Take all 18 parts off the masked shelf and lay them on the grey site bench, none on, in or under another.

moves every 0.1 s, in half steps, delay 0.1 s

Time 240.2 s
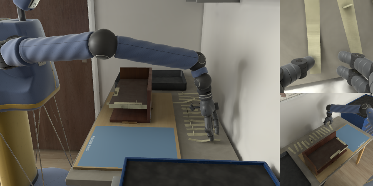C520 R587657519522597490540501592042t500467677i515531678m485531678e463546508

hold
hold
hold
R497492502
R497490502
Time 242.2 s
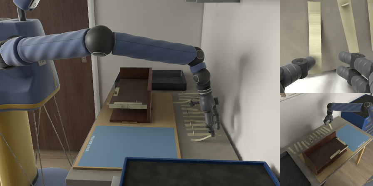C520 R587651519527596490537499593041t500468677i515531678m485531678e460542504

R503458505500484468500
R503458505499482467500
R505456504498482465500e452490431
R505456507498484465500e454494437
R503460505496486466500
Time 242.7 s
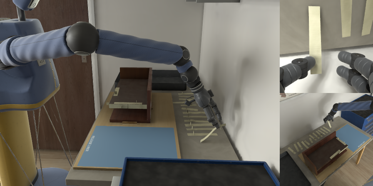C520 R590640520554584494522492597041t500468677i515531678m485531678e448537485

R502466503495488465500
R502476503496492463500
R500482503498496462500
R497486502498498462500
R497488502499500460500e473538461
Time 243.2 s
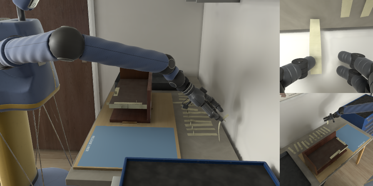C520 R592633521578563496512491599041t500468677i515531678m485531678e437539471

R498490501500500461500e478538469
R498492501498498465500
R497496500498498472500
R498494501499500481500e491540484
R497496502500500490500
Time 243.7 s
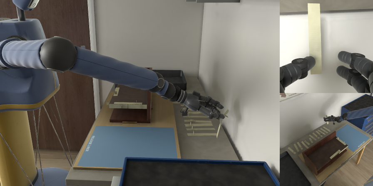C520 R592631521592538495509490599041t500468677i515531678m485531678e431547464

hold
hold
hold
hold
R498498501
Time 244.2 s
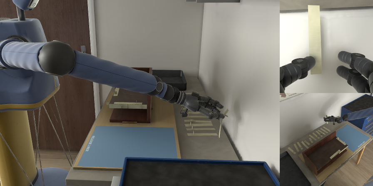C520 R592631521593536495509489599041t500468677i515531678m485531678e430550462

R498498501
R500498503
hold
hold
hold
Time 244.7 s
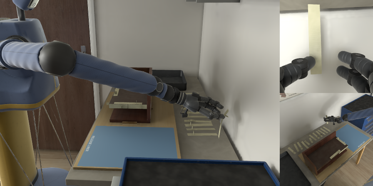C520 R592631521593536495509489599041t500468677i515531678m485531678e430550462

hold
hold
hold
hold
hold
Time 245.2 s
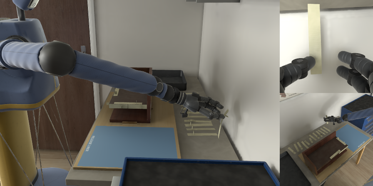C520 R592631521593536495509489599041t500468677i515531678m485531678e430550462

Rt500501500
hold
hold
R498500501499500498500t500500501
R498504501498500494500
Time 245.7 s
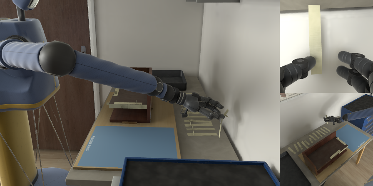C520 R592631521593535495509490599040t500469677i515531678m485531678e431551462

R497510502500500490500
R497514502500500486500e502544496
R492516503498500487500e496548491
R487514502498500490500t500500499e493544490
R480510502500500493500
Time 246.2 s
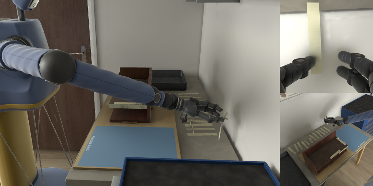C520 R591635521596526495508490599040t500468677i515531678m485531678e430559461

R475510503499500496500
R473504504
R472510505500500500500t500499500
R473512504501500504500
R473512504501500509500
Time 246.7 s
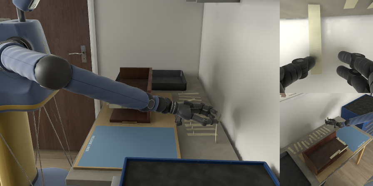C520 R584639521596526495508490599041t500468677i515531678m485531678e426561458

R472512502500500510500
R472514502501500512500e494494495
R473514504502500513500
R477512506500500514500
R479518505500500517500
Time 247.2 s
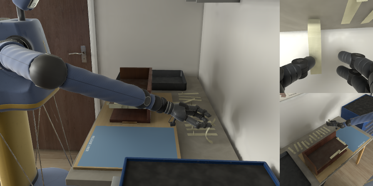C520 R578643521593535495509489599041t500468677i515531678m485531678e424560456

R483516504501500516500
R484516501501500516500
R485514503501500516500
R488512504500500514500
R490514502500500514500
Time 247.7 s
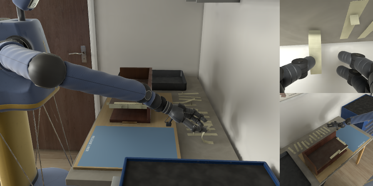C520 R574649522588548496511490599041t500468677i515531678m485531678e423559455

R492514503499500513500
R494510502500500510500e511494509
R494506502501500509500
R496502501t500501500
R497502502500500503500
